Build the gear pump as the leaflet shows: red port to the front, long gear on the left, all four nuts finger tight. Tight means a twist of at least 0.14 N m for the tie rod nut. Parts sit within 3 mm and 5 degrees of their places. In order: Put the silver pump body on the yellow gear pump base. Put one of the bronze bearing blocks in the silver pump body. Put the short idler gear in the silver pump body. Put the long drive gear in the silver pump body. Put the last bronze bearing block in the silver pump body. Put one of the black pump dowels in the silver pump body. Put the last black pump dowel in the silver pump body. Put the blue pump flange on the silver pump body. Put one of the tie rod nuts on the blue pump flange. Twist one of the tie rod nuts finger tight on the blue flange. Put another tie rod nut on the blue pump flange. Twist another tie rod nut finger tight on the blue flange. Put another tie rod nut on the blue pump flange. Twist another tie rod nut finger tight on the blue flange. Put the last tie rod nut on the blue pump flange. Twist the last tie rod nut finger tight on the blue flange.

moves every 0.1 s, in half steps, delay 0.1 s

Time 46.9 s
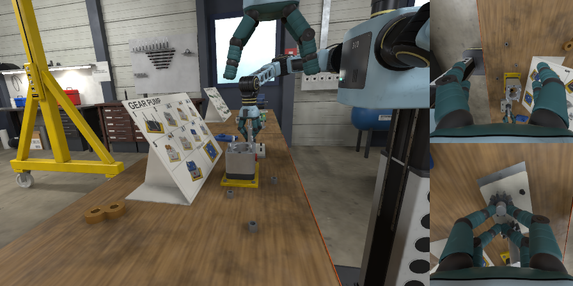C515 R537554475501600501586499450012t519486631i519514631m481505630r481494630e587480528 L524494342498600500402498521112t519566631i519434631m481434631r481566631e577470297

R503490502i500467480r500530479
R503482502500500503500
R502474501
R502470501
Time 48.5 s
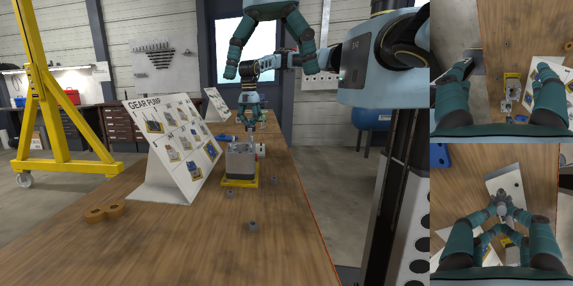C515 R536537473500600501586500450011t519487630i519514631m481504630r481495630e588473528 L524494342498600500402498521112t519566631i519434631m481434631r481566631e577470297

R475414411500488500500
R472438391500482500500
R473464381500480500500
R472482378500480500500
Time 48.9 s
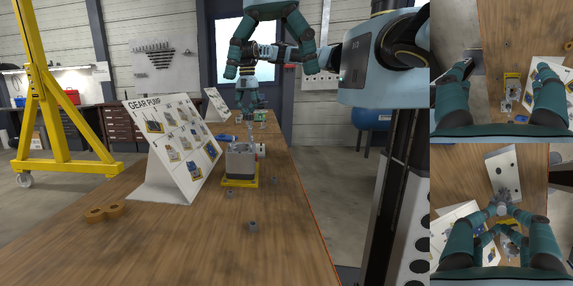C515 R532523458501600501590500456011t519487630i519514631m481504630r481495630e580466520 L524494342498600500402498521112t519566631i519434631m481434631r481566631e577470297

R472492375500482500500
R471496370499482502500
R471498367499484502500
R471500367499484502500
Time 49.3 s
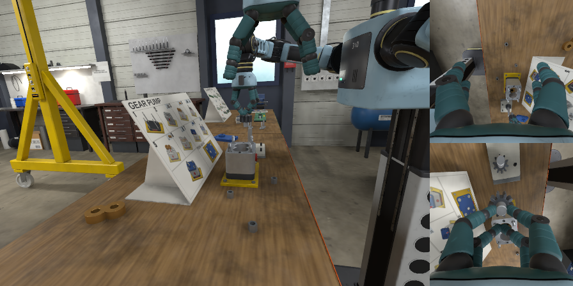C515 R526522436501600502594499466011t519487630i519514631m481504630r481495630e569465502 L524494342498600500402498521112t519566631i519434631m481434631r481566631e577470297

R475506375499484502500
R479512386499484502500
R485522413498486503500
R492530441498490503500
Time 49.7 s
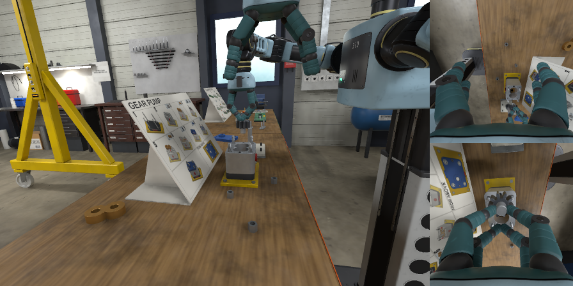C515 R522523415502600502597499475011t519487630i519514631m481504630r481495630e563467481 L524494342498600500402498521112t519566631i519434631m481434631r481566631e577470297

R496540472498494503500
R499544492
R500540500
R502532501
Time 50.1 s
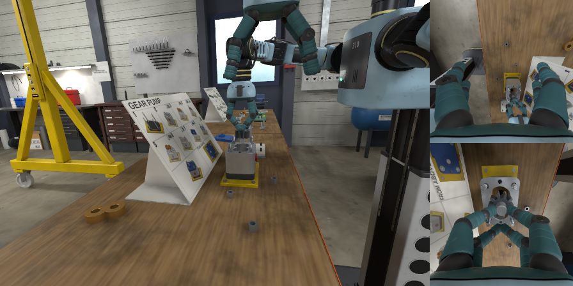C515 R521530410501600501598499479011t519487630i519514631m481504630r481495630e562471474 L524494342498600500402498521112t519566631i519434631m481434631r481566631e577470297

hold
hold
hold
hold
